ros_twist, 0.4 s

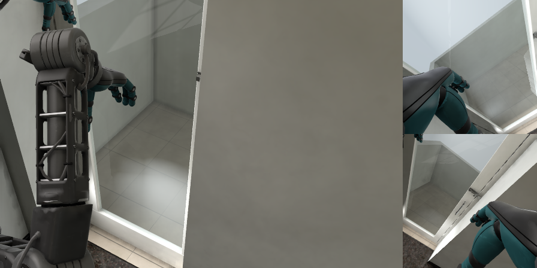R 333 -398 1470, 0 0 -100, 100 0 0, 96, tips 15 -12 123, 21 106 124, 4 106 125, -13 107 122. L 639 8 1420, 0 0 -100, -100 0 0, 96, tips 15 12 123, 21 -106 124, 4 -106 125, -13 -107 122. Base. Camera -192 -850 2004, 70 30 -65, 46 -88 8

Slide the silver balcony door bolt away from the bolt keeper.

right_twist: {linear: {x: 0.000, y: 0.000, z: 0.000}, angular: {x: 0.00, y: 0.00, z: 0.00}}
right_gripper: {position: 0.096}
right_thumb: {thumb_x: 0.000, thumb_y: 0.000, thumb_z: 0.000}
right_index: {index_x: 0.000, index_y: 0.000, index_z: 0.000}
right_middle: {middle_x: 0.000, middle_y: 0.000, middle_z: 0.000}
right_ring: {ring_x: 0.000, ring_y: 0.000, ring_z: 0.000}
left_twist: {linear: {x: 0.000, y: 0.000, z: 0.000}, angular: {x: 0.00, y: 0.00, z: 0.00}}
left_gripper: {position: 0.096}
left_thumb: {thumb_x: 0.000, thumb_y: 0.000, thumb_z: 0.000}
left_index: {index_x: 0.000, index_y: 0.000, index_z: 0.000}
left_middle: {middle_x: 0.000, middle_y: 0.000, middle_z: 0.000}
left_ring: {ring_x: 0.000, ring_y: 0.000, ring_z: 0.000}
cmd_vel: {linear: {x: 0.015, y: 0.000}, angular: {z: 0.000}}
